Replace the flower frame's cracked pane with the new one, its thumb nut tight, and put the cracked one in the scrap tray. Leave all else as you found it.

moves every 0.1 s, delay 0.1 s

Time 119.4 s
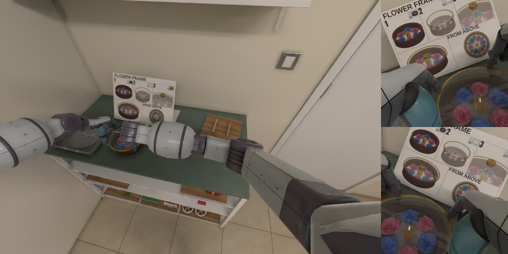C548 R428670382477597505519499598078t521490652i522622655m508554593e547619323 L389669389524597496481501402077t521510652i522381655m508446593e344577263 E491548

Rt506504501i502490502
hold
R496501500t505504501i502490502
Li503510502
Ri502490502
Rt505504501i502489502
hold
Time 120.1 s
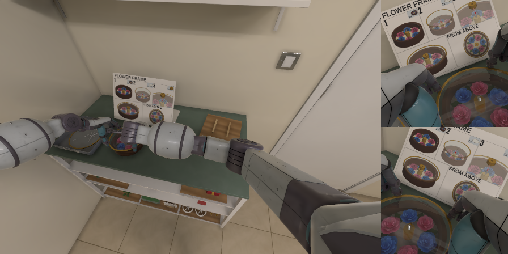C548 R428671382477597505519499598077t521490652i522621655m508554593e547620323 L389670389524597496481501402075t521509652i522381655m508446593e344577263 E491548

Ri502489502
Ri502489502
Ri502489502
hold
hold
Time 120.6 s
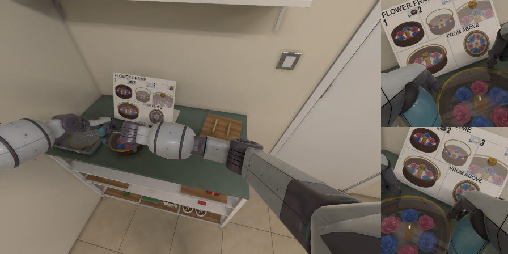C548 R428671381477597505519499598077t520489652i521619655m508554593e548620323 L389670389524597496481501402075t521509652i522382656m508446593e344577262 E491548

hold
hold
hold
hold
Ri503489502
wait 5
Li504510502
L505501499
R497500500 L505502499
R497501500 Li503510502
R496502500i503490502 L504503499
R496503500 L504504499
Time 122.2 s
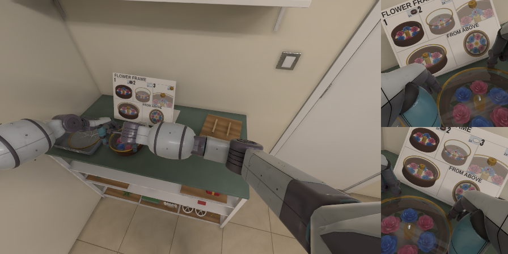C548 R428671381477597505520499598077t520489652i522619655m508554593e548620323 L389671389524597496481501402075t521509652i522382656m508446593e344577262 E491548

R496504500 L505506499
R497504500 L505505499
R497503500 L505505499
R497503500e498498501 Li502510502
L505504499
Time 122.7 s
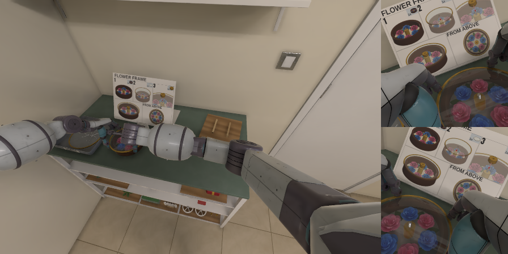C548 R428673382477597506520499598077t520489652i522619655m508554593e547621322 L389672389524597497481502402075t521509652i523382656m508446593e345578263 E491548

hold
Ri503490502
Li502509502
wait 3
R498501500t505508503i503487503 L504502499t504494502i502511502
R499501500t505505501i503490502 L503502499t505497500i502507501
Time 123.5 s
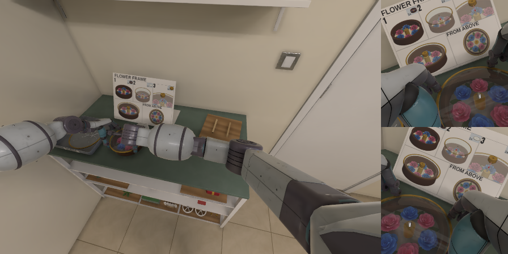C548 R428673382477597506520499598077t520489652i522619655m508554593e547620323 L389673389524597497481502402075t521509652i522382656m508446593e345578263 E491548

R501501500t505502500i503494501 L500503500t505499500i502503501
R503500499i503496501 L498502500i502501500
R504499498i502498500 L496500501i502500500
R505496499 L495496501i501500500
R506490499i499500500 L495490501i500498499
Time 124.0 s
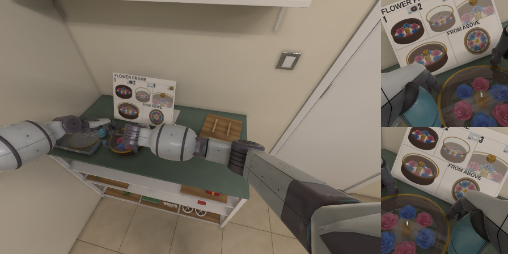C548 R430673381477597506520499598074t525490651i525615656m508554593e549620322 L388673389524597496480501402075t525509652i524383656m508446593e345579263 E491548

R506485499t498498501 L495484501t501500500i498491498
R504481499t496497500i497509498 L496481501t499502500i498489497
R503481499t497496500i498512497e504492507 L497480500t496504501e495488498
R502484500t498498500i498512497 L498484500t496504500i499497499
R501489500 L499489501
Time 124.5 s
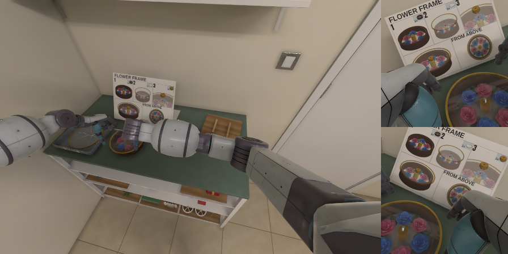C548 R432664381477597506520499598083t522486652i522625654m508554593e552618324 L385664390524597496480501402082t523512652i522374654m508446593e343575262 E491548

L499496500t499501500
hold
L500500500i500499500
hold
hold
hold
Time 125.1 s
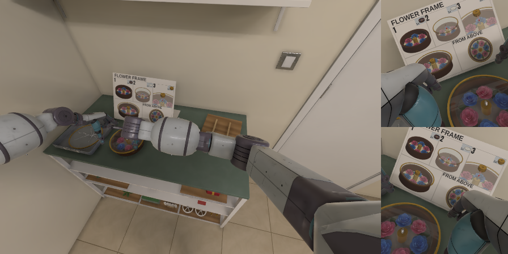C548 R432662380477597505520499598085t521486652i522628653m508554593e552617325 L385662390524597496480501402085t522514652i522372653m508446593e343573261 E491548

R500500500
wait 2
Li502498500m500500504
Li505498500m499496523
Li509498500m498471550
Li508499500m500441555
Li507500500m502430536
Lm502457512
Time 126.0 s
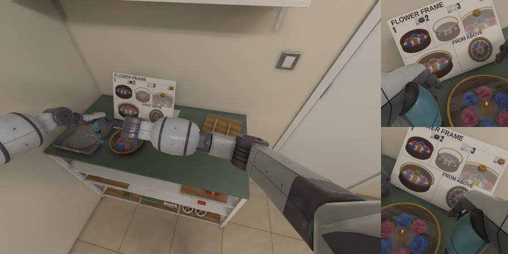C548 R432662380477597505519499598085t521486652i522628653m508554593e552617325 L385662390524597496480501402097t522514652i530372654m506421643e343573261 E491548

Li502496499m501476500
hold
hold
hold
hold
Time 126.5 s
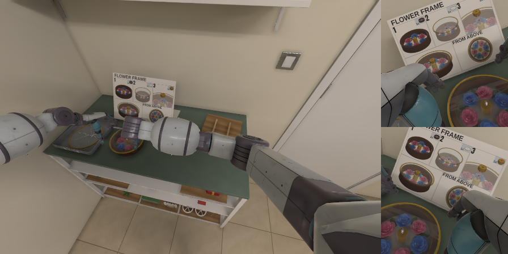C548 R432662380477597505519499598085t521486652i522628653m508554593e552617325 L385662390524597496480501402119t521514652i533371654m509370654e343573261 E491548

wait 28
R507497501500497500500 L507500499500498501500t500498501i500502501m500502500
R515494502500494499500 L516500499500496501500t500495501i500506501m500506500
R528489505500490497500 L529499498500493503500t500492501i500509500m500509500
R537485506499485496500e544482509 L539498497500490504500t500489501i500510500m500511500
R544482507499482495500e552476510 L546497497501489505500t500488501i500509500m500511500
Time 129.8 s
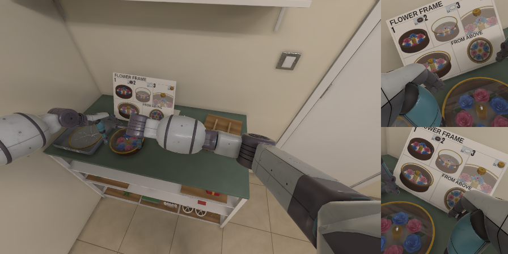C548 R438660381479598504511499599085t521486652i522628653m508554593e560615326 L392662389522598497486500401114t521510653i533377655m509375654e343572262 E491548

R546482507499481495500e554475507 L549498497501488505500i500510500m500511500
R547483507499481495500e553475504 L549500497500488505500i500511500m500511500
R546482507500481495500e552473501 L548499498500488505500t500499498i500511500m500511500
R546481507500481495500e551471499 L548497498499488505500t500496499i500510500m500511500
R547481507500481496500e549471497 L549499497499487505500t500492499i500511500m500511500
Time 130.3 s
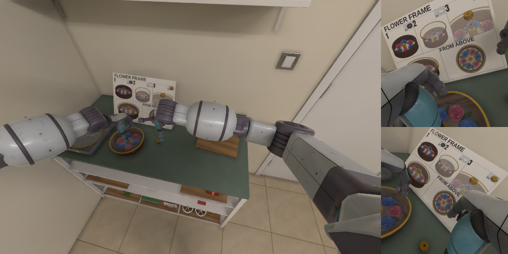C548 R462651384488599498478499598085t521486652i522628653m508554593e587603329 L415661388513599502508501400084t522497654i533394655m509392654e347577268 E491548

R547482506500481496500e548471494 L549499498499487506500t500490500i500511500m500511500
R547482507501482496500e545471492 L549500498498488506500t500489500i500505500m500505500
R545482506502482496500 L547500498498489505500t500489500i500505500m500505500
R542484506501483496500 L545504497498489505500t500489500m500504500e533514533
R532487504501487497500 L538509497498491504500t500499500m500502500
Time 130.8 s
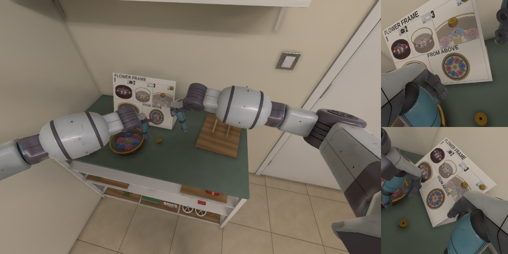C548 R486641388497600499447499585085t521486652i522628653m508554593e610588326 L440660387505600502530500405058t522484653i533406655m509405654e360586283 E491548

R521490503501491498500 L530513499498494503500t500494499i500506499m500505499
R511497501 L518516498t500499500i500501500m501500500
L510512499t499500500
L503506500t500493500i500501500m500502500
Lt500499500i500499500m500499500
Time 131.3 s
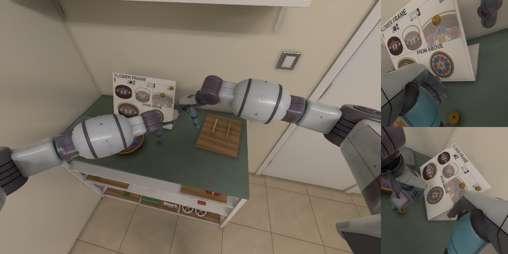C548 R496637389500600501435500576085t521486652i522628653m508554593e619582323 L453666386500600500540500408048t522478653i533410655m509409654e371592291 E491548

Lt500497500i500501500m500501500
Lt500501500i500498500m500498500
hold
hold
hold
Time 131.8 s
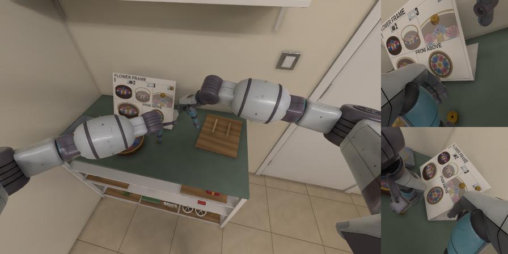C548 R496637389500600500435500576085t521486652i522628653m508554593e619582323 L454667386500600500539500408046t521475653i533409654m509408654e372592292 E491548

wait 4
L500503500t500498500i500502500m500502500
L500507500t500495500
L500513500t500499500i500501500m500501500
L499517500t500497500i500501500m500501500e503504500
L499518500t500501500
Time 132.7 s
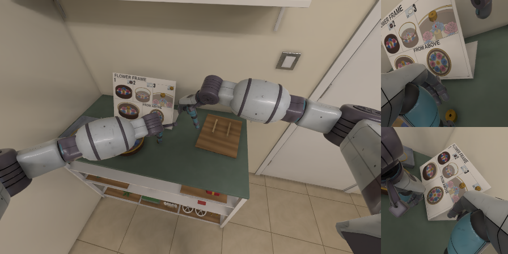C548 R496637389500600500436500576085t521486652i522628653m508554593e619582323 L454670386501600500539500408042t522472653i533411654m509410654e373594291 E491548

L499515501t500501500
L500512500
L500509500
L499506500i500499500
L500504500
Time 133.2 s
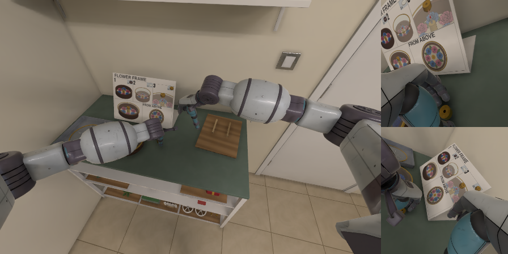C548 R496637389500600500435500576085t521486652i522628653m508554593e619582323 L454677386500600500539500408042t521473653i533411654m509411654e374596291 E491548

L500502500
hold
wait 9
Lt500496500i500504500m500504500
Lt500493500i500507500m500507500
Lt500490500i500510500m500510500
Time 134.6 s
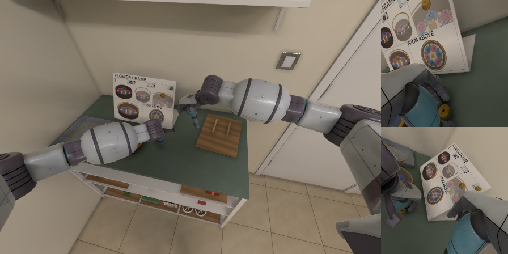C548 R496637389500600500436500576085t521486652i522628653m508554593e619582323 L454678386501600500539500408041t521473653i533411654m509411654e374597291 E491548

Lt500497500i500504500m500503500
Lt500495499i500502499m500502499
Lt500501500i500501500m500501500
Lt500498500i500504500m500504500
Lt500498501i500503501m500503501
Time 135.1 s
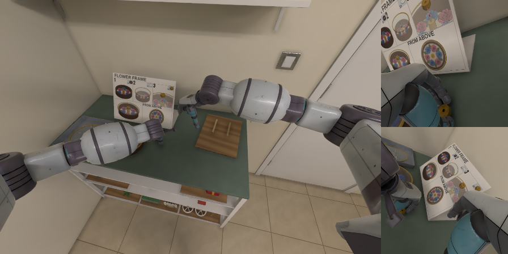C548 R496637389500600500436500576085t521486652i522628653m508554593e619582323 L454678386500600500539500408025t522464653i533419654m509419654e374597291 E491548

Lt500497500i500504500m500504500
Lt500499500i500501500m500501500
Lt501491497i500504498m500504498
Lt501483495i499507497m499507497
Lt502480494i499509497m499509496
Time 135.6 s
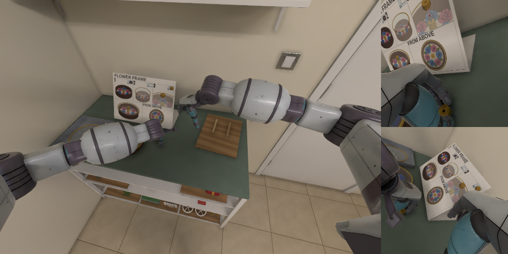C548 R496637389500600500436500576085t521486652i522628653m508554593e619582323 L454678386501600500539500408019t522462653i534423654m509422654e374597291 E491548

Lt501482495
Li499509498m500510497
hold
Lm500510496
hold
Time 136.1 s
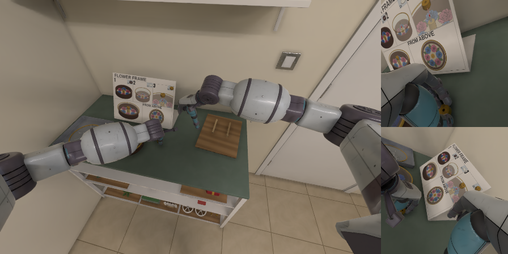C548 R496637389500600500435500576085t521486652i522628653m508554593e619582323 L453678386500600500539500408017t522460653i534424654m509423654e374597291 E491548

hold
Lt500484495i498507497m500508496
hold
Lt500485495i498507498m500508497
L500498500t500483495m500509497
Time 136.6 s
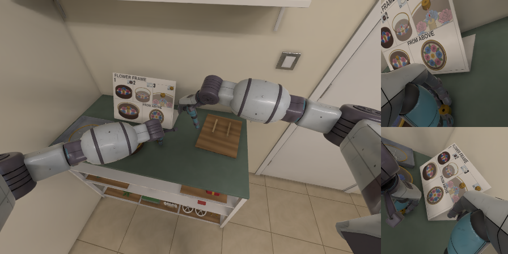C548 R496637389500600500436500576085t521486652i522628653m508554593e619582323 L454678386501600500539500408017t522460653i534424654m509423654e374597291 E491548

L500496500i499508498
L500491500m500510496
L500486500
L500476501t500484495e495488504
L499469500e493484504
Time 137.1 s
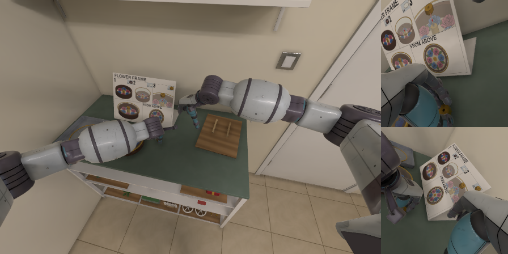C548 R496637389500600500435500576085t521486652i522628653m508554593e619582323 L454673386501600500539500408017t522460653i534424654m509422654e373596291 E491548

L494466500500498500500e492484502
L487470499500495501500t499485495m499509496e491487499
L475480499500490500500e490491495
L465491499499486500500i498507498e488495491
L457498499499483500500e488497488
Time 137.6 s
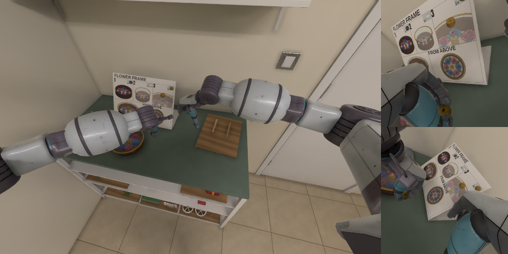C548 R496637389500600500435500576085t521486652i522628653m508554593e619582323 L446659386500600501549500413017t522460652i534424654m508423654e368589291 E491548

L454501498500482500500t500484495i498508497e488498488
L453501499500482501500e488498488
L453502498500482501500t500483495m500509496e490499489
L455502499500482501500e491499489
L458501499500483500500e492498491
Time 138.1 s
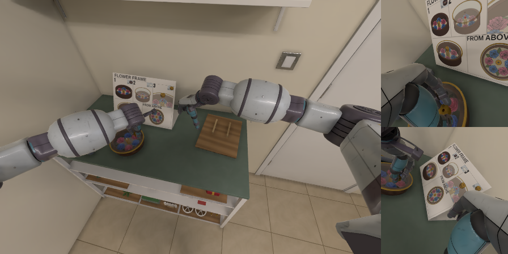C548 R496637389500600500435500576085t521486652i522628653m508554593e619582323 L422660385500600500574500433017t522460652i533424654m508423654e362588284 E491548

L468502498500488500500
L479502499500492501500
L490500500500496501500
hold
hold
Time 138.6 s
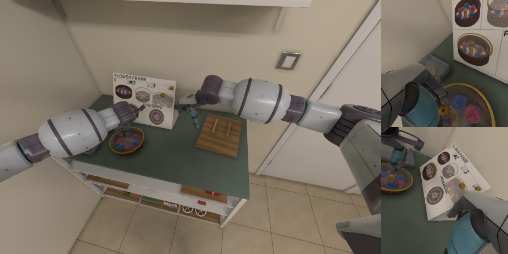C548 R497637389500600500436500576085t521486652i522628653m508554593e619582323 L409660384500600500584500446017t522460653i533424654m508423654e359587280 E491548

hold
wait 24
L499500500
L499502499
L498504499
L498505499
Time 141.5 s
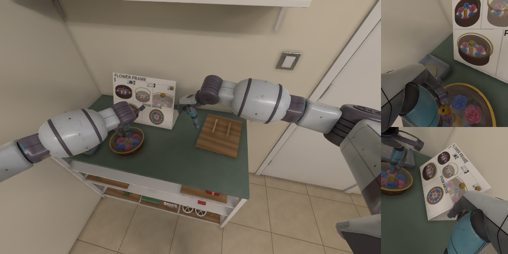C548 R496637389500600500436500576085t521486652i522628653m508554593e619582323 L409661384500600500584500446017t522460653i533424654m508423654e359588280 E491548

L499506499
L499506499
L500507500
L500506500
L500506500
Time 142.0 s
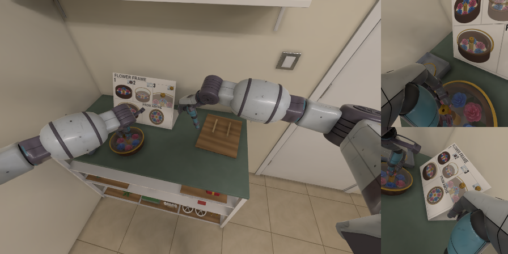C548 R496637389500600500436500576085t521486652i522628653m508554593e619582323 L408664384500600500584500446017t522460653i533424654m508423654e359589280 E491548

L500505500
L500505499
L499505499
hold
hold
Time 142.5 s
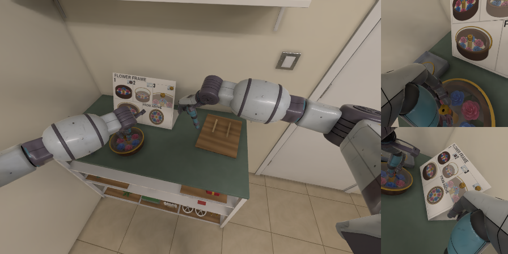C548 R496637389500600500435500576085t521486652i522628653m508554593e619582323 L409666384500600500584500446017t522461653i533425654m508423653e360590280 E491548

hold
Lt499482494
hold
L499501500500501500500
L499501500499518500500e488490490
L498501499499539500500
L498501498500552500500e468475468
L498501498500555499500
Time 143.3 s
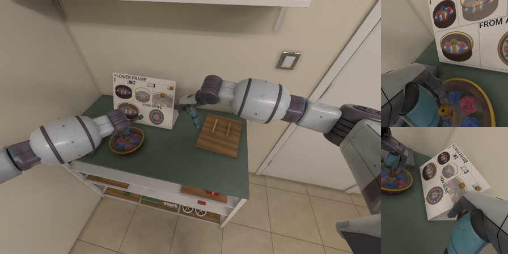C548 R496637389500600500436500576085t521486652i522628653m508554593e619582323 L409666384499600499560500420016t521461652i533425653m508423653e355587275 E491548

L497501498500550499500
L497501499500542498500e484478484
L497501499500537498500
L497501499500532498500
L497501500500528499500e496478505
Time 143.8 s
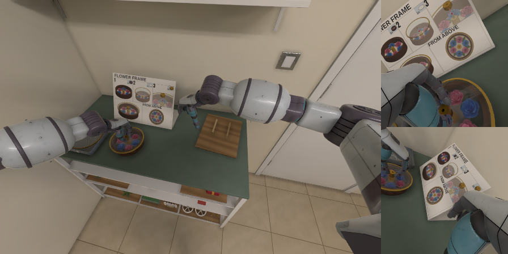C548 R496637389500600500436500576085t521486652i522628653m508554593e619582323 L408666383499600499483499401016t521460652i533424654m508423653e345575266 E491548

L497501500500525499500
L497501500500524499500
L497501501500523500500
L496501501500523500500
L496501501499524500500e506502510
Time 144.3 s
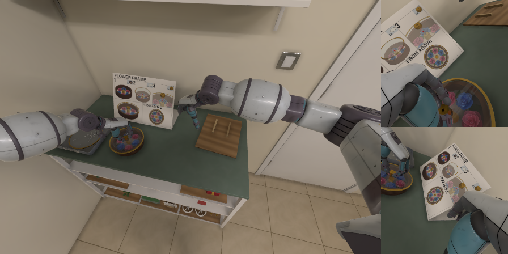C548 R496637389500600500436500576085t521486652i522628653m508554593e619582323 L408666383499600500441500419016t521460652i534424654m508423653e345567269 E491548

L497501502499525500500e508505511
L497501502499525500500
L498501501499529500500
L498502501499535500500e518514522
L499502502499540500500
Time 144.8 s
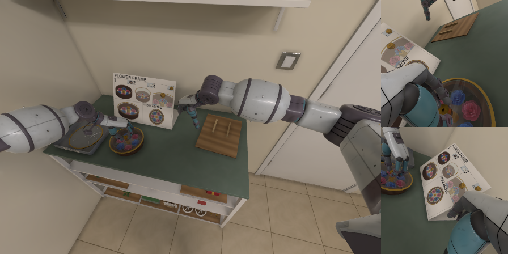C548 R496637389500600500436500576085t521486652i522628653m508554593e619582323 L408666383500600500410500456016t521460652i534424654m508423653e349572274 E491548

L499502502499546501500
L499502502499552501500e539506547
L500502502498555501500
L500501502498556502500
L501501502499556502500e549496546
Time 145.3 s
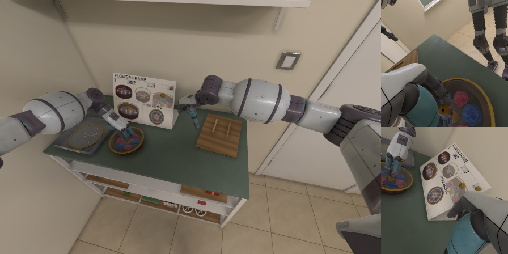C548 R496637389500600500436500576085t521486652i522628653m508554593e619582323 L407666384501600501410501543016t521460652i533424654m508423653e365576293 E491548

L501501502499556502500
L501500501499556502500e539491533
L502500501498554502500
L501500501499536502500
L501500500499515502500
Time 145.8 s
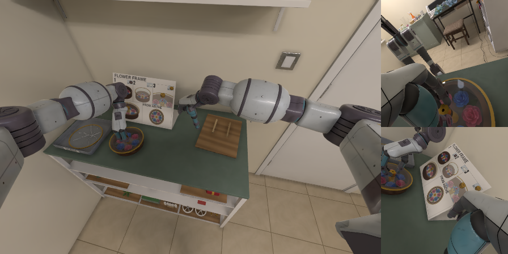C548 R496637389500600500436500576085t521486652i522628653m508554593e619582323 L408667384502600500484500599016t521460652i533424654m508423653e385574311 E491548

hold
hold
hold
hold
hold
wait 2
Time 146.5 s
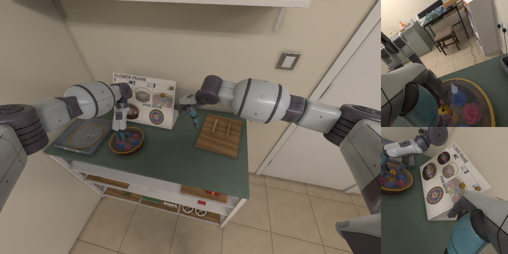C548 R496637389500600500435500576085t521486652i522628653m508554593e619582323 L408667384500600500490500600016t521460652i533424654m508423653e387573312 E491548

Lt499486496i499506498m500508497
Lt500495498i499502499m500503499
Lt500501500i500499500m500499500
hold
Li500499500m500499500
Lt499500500i500499500m500499500
Lt500502500i500497500m500497500
Lt500506500i500493500m500493500
Lt500508500i500492500m501493500
Lt500505501i500495501m501496501
L500500500500498500500
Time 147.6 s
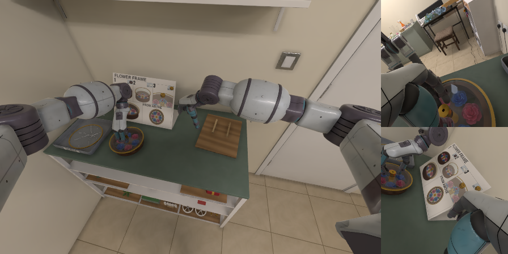C548 R496637389500600500436500576085t521486652i522628653m508554593e619582323 L408667384500600500490500600031t521467653i534417654m508415654e387573312 E491548

L500500500500480500500e493502496
L499501499501458500500
L498501499501447500500e471508478
L498499499501445499500
L499498500501444498500e458504463
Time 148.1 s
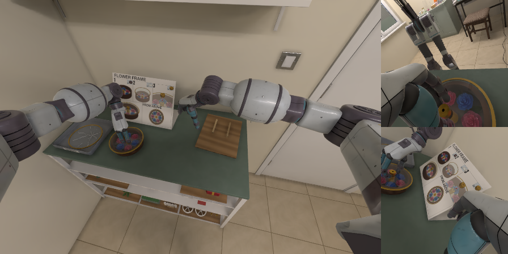C548 R496637389500600500436500576085t521486652i522628653m508554593e619582323 L408667383499600500445499583035t521469654i534415655m509414655e380575307 E491548

L500501498501444498500
L500500499502444498500e452500451
L500499499502445498500
L500498499502449498500e461492454
L501499499502454498500e468486462
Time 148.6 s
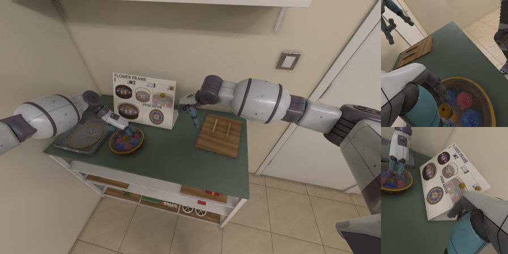C548 R496637389500600500435500576085t521486652i522628653m508554593e619582323 L408667384498600499400498497035t521469654i534415655m509414655e358575286 E491548

L501498500503459498500
L501498500503467499500e482482480
L501499499502474499500
L501499499501476499500
L501500499501477499500e494483495
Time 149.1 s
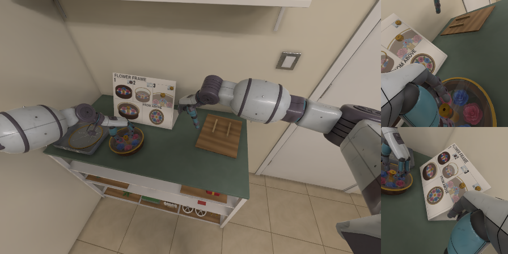C548 R496637389500600500435500576085t521486652i522628653m508554593e619582323 L408666384499600499424499435035t521469654i534415655m509414655e347567273 E491548

L502499500501478499500e496487496
L502499500501478500500e496500492
L502501499500478500500e496514488
L501501499501478500500e497523486
L500500500501477500500e499527486
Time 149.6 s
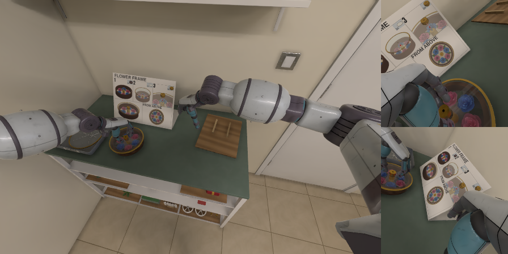C548 R496637389500600500435500576085t521486652i522628653m508554593e619582323 L408667383500600499458499409035t521469654i534415655m509414655e345565270 E491548

L501500500500473501500e502531488
L501500500500468501500
L501500501501464501500
L501499502501458501500
L501501501500451502500e522525521
